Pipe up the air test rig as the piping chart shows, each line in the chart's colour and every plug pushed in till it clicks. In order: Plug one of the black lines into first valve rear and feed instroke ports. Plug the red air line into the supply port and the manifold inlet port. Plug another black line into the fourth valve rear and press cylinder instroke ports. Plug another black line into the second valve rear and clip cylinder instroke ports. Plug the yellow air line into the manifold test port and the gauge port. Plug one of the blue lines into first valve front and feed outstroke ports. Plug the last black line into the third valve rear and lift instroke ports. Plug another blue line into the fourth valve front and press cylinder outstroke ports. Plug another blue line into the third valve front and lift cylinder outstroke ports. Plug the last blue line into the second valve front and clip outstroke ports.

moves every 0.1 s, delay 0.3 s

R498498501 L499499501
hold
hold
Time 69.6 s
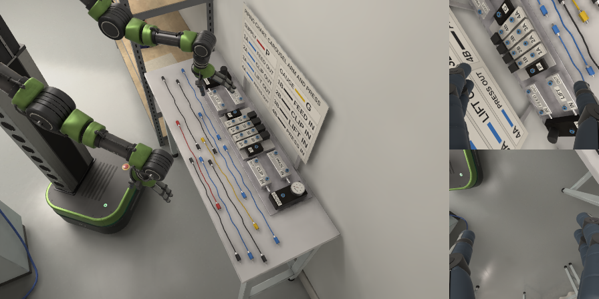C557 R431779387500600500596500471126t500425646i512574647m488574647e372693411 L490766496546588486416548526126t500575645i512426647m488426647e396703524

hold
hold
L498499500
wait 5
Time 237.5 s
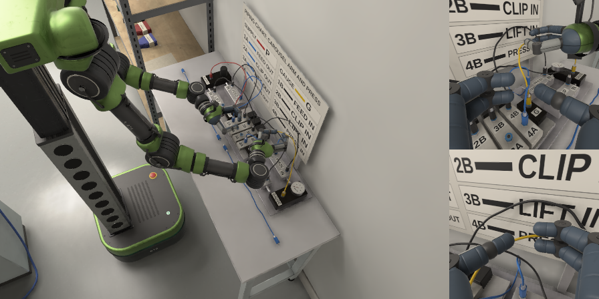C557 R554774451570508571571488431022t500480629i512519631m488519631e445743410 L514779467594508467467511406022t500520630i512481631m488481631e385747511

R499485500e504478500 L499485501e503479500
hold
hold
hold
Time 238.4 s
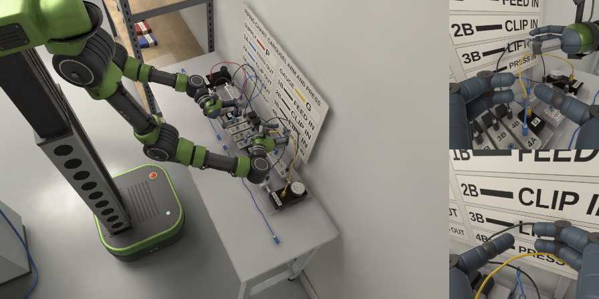C557 R554767451570508571571488431022t500480629i512519631m488519631e445733410 L514773467594508467467511406022t500520630i512481631m488481631e386737511

R460509502486495494500 L457507532515502503500
R455512505484495494500 L451510546518502505500
R455514509482495495500 L450512556519502507500
R457516512482495496500 L453514563518501509500
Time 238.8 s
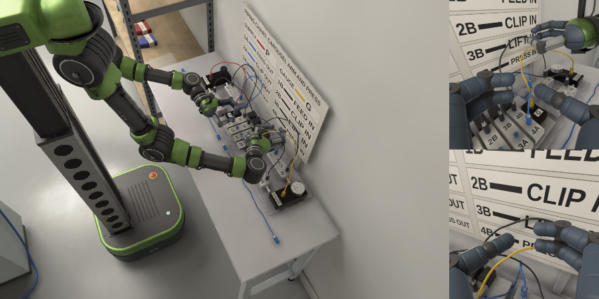C557 R546769451568512572573480435022t500480629i512519631m488519631e438736410 L506774472594513467465520408022t500520630i512481631m488481631e377739513

R460518514482495497500 L456515566517500509500
R462519516482495498500 L458516567516500510500
R464519516481495499500 L459516568515500511500
R465519517481496500500 L460517569515500512500
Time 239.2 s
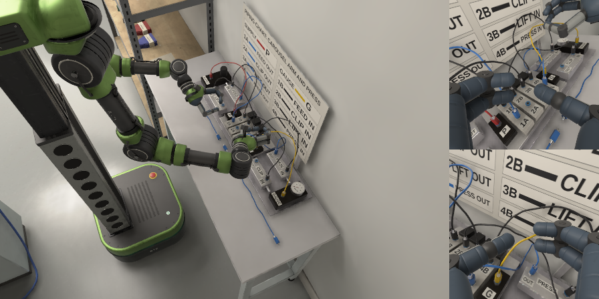C557 R532775454565523573575464444022t500480629i512519631m488519631e425739413 L491779490591527469461535415022t500520630i512481631m488481631e363740514

R466519517481496501500 L461517569515500512500
R466520518480496501500 L462517570515500513500
R467521518480496502500 L463518570515500513500
R468521518479496502500 L463519570515499515500
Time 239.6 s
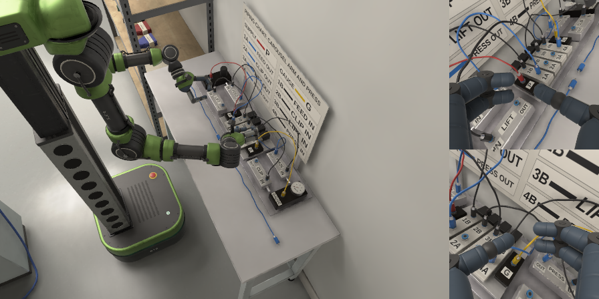C557 R521781459562537569577453457022t500480629i512519631m488519631e415740414 L478785512587543475456543421022t500520630i512481631m488481631e357739511

R469522518479496503500 L464519569515499516500
R470523519477496503500 L465520569515500517500
R470524519476495504500 L466521570516500518500
R470525519474495505500 L467522569516501519500
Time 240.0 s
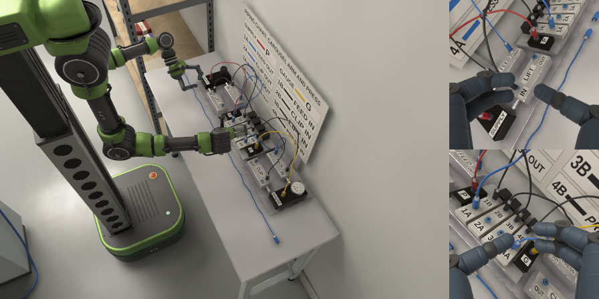C557 R511789465558554562580447472022t500480629i512519631m488519631e408739413 L466791535579559483449548429022t500520630i512481631m488481631e359739510

R471526519473494506500 L468523569517501521500
R473527520471493507500 L470524566518501523500
R475528519469493508500 L472526563519501525500
R478528518467492509500 L476527556520502527500
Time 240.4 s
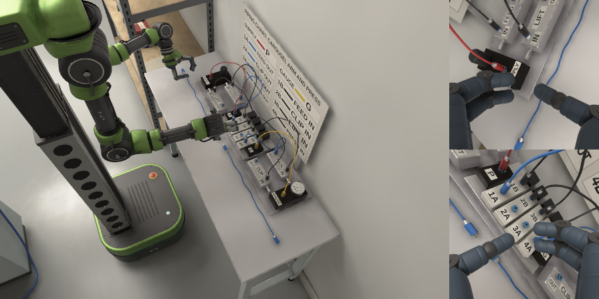C557 R501798471552572547583446491022t500480629i512519631m488519631e407739412 L455799557566575494439549438022t500520630i512481631m488481631e365740514

R481528515467492509500 L480527549520502528500
R485527512467491509500 L485525538519503527500
R489524510469492509500 L489523528518503526500
R493518507475493508500 L493518517515503521500
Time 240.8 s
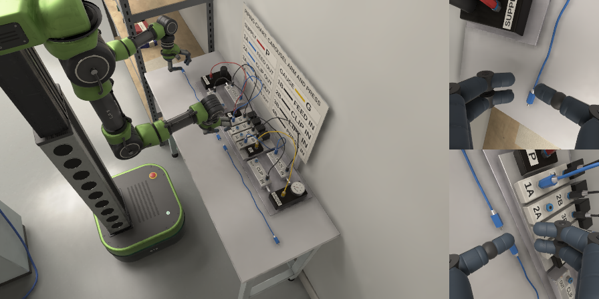C557 R494808476541588522588455516022t500480629i512519631m488519631e416739417 L446808576543590510425541448022t500520630i512481631m488481631e372739522

R495512504481495506500 L496513510511502516500
R497507501 L498507504507502509500
R498503500
R498500499498499501500
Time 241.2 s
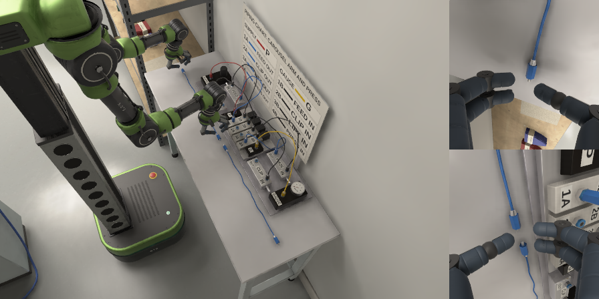C557 R491815479533595498589470535022t500480629i512519631m488519631e427737428 L442815584520595525415529457022t500520630i512481631m488481631e380737526

R499499499
hold
hold
hold
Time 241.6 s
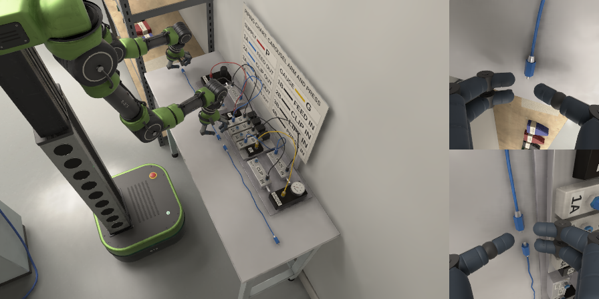C557 R490816479531595494589473538022t500480629i512519631m488519631e428737430 L442816585517595527413527459022t500520630i512481631m488481631e381737526

hold
R501501498 L500499499
L501499498
hold
